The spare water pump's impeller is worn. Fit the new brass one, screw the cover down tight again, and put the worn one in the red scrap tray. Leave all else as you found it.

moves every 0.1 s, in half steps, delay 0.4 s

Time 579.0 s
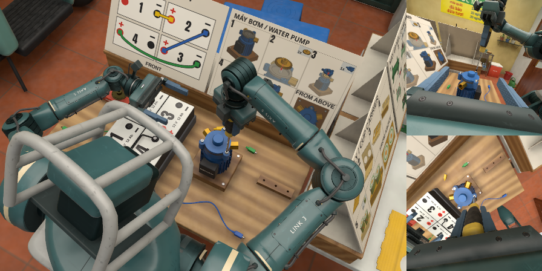C559 R527716388501600501556500417029e575677332 L490730415588500453453499412110e383733394

R500508500500560500500
R498508499501560498500
R500510500500560500500
R500508500500560500500
R500508500500560500500
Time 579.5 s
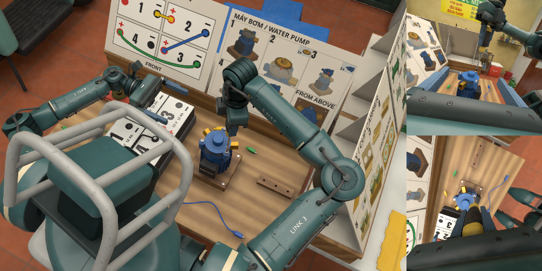C559 R527716388501600501505501400029e575676332 L490730415588500453453499412110e383733394

R500508500500560500500
R502508501499560502500
R502508501499560502500
R500510500500560500500
R500508500500560500500
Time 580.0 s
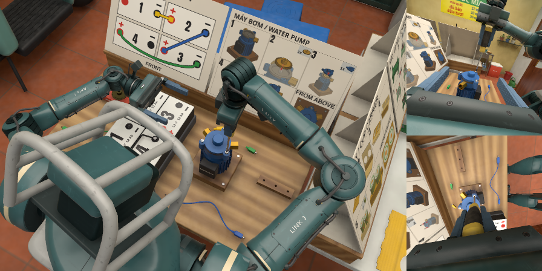C559 R527716388502600500453501412029e575674331 L490730415588500453453499412110e383733394

R499508502498560499500
R501508502498560501500
R500510500500560500500
R500508500500560500500
R500508500500560500500
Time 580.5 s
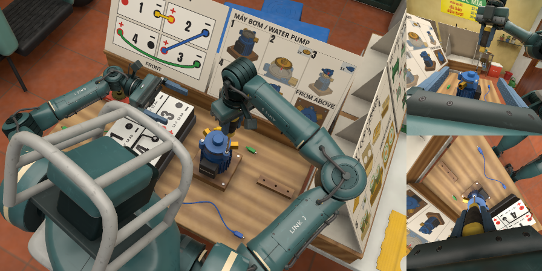C559 R527716387501600500414501449029e575672331 L490730415588500453453499412110e383733394

R500510500500560500500
R500510500500560500500
R500508500500560500500
R502508501499558502500
R502508501499558502500
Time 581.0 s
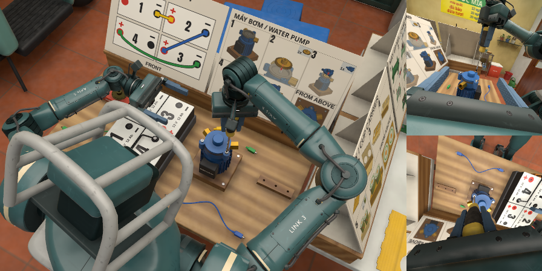C559 R527716388500600499400500501029e574671330 L490730415588500453453499412110e383733394

R500508500500560500500
R499510502498560499500
R499508502498560499500
R500508500500560500500
R500510500500560500500
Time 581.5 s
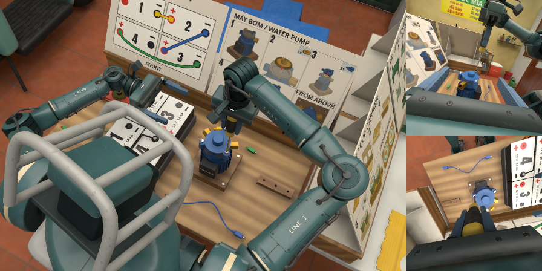C559 R527716387499600500415500552029e574669329 L490730415588500453453499412110e383733394

R500510500500560500500
R502508501499560502500
R500508500500560500500
R500508500500560500500
R500510500500560500500
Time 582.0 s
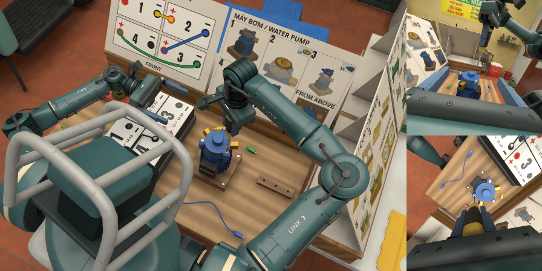C559 R527716387499600500454500589029e574666329 L490730415588500453453499412110e383733394

R502510501499560502500
R502508501499558502500
R500508500500560500500
R499508502498560499500
R499504502498544499500
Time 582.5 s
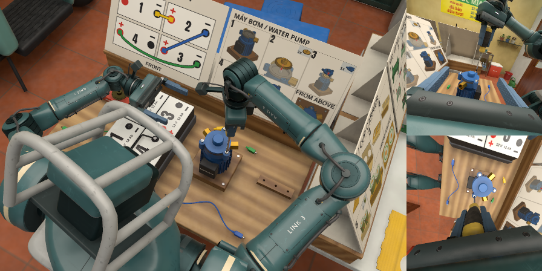C559 R527716387499600501512499599029e573664327 L490730415588500453453499412110e383733394

R500498500500516500500
R500496500500498500500
R500496500500492500500
R500498500500494500500
R500498500
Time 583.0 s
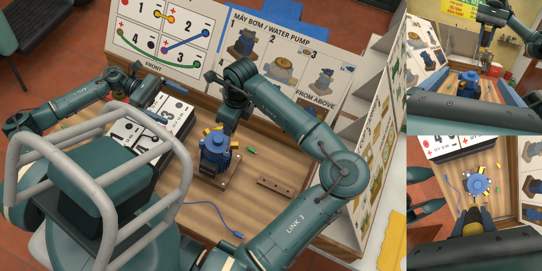C559 R527716388499600501551500586029e572661327 L490730415588500453453499412110e383733394

R500496500
R500494500
R500494500
hold
hold
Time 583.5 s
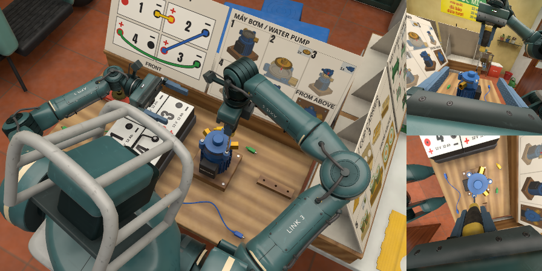C559 R527715387499600501547500588029e572661327 L490730415588500453453499412110e383733394

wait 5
R500500500500480500500
R500500500500444500500
R501500498500416500500
R502500499500408500500
R500500500500408500500
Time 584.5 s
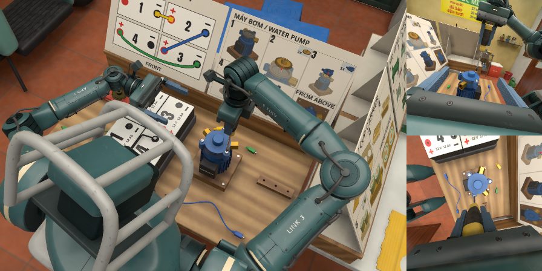C559 R527715387499600501546500589029e572661327 L490730415588500453453499412110e383733394

R500500500500408500500
R498500499501408498500
R500500500501408498500
R500500500500408500500
R501500498500408500500
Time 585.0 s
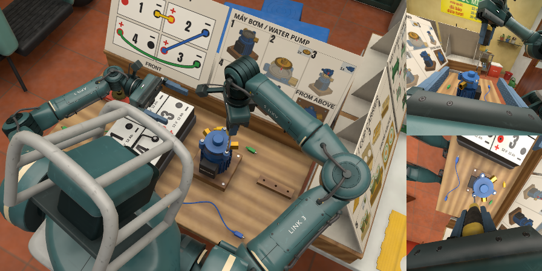C559 R527715387499600500480500598029e574665328 L490730415588500453453499412110e383733394

R500498500500408500500
R502500501500408500500e499508504
R502500501500408500500
R500500500500406500500
R500500500500408500500
